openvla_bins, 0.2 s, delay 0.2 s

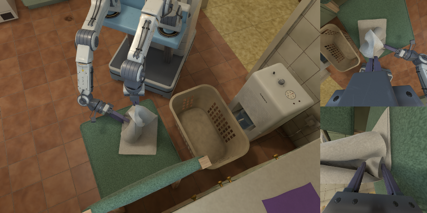R -186 82 1148, 84 50 21, -38 27 88, 46. L -108 -15 936, -5 44 90, -100 1 -6, 2. Camera 1606, 4 -44 -90

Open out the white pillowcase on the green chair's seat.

128 128 128 128 128 128 1 128 128 128 128 128 128 0
